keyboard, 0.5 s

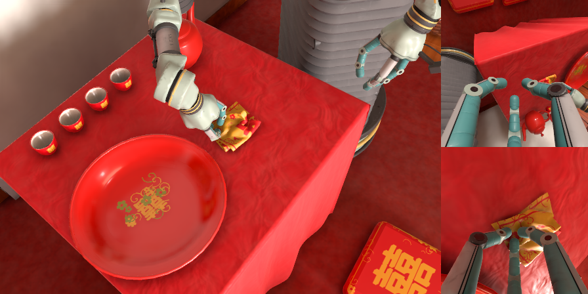R -74 810 601, 27 93 24, 93 -18 -33, 12, tips 0 -15 147, 13 8 147, -12 6 146. L 289 688 624, -42 90 -11, -31 -25 -92, 30, tips 0 23 147, 20 -12 146, -20 -12 147. Camera 831, -6 83 55, 100 7 0

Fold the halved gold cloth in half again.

R> d6 r1 s2 z22 thumb 0 -10 0 index 5 3 0 middle -9 6 0
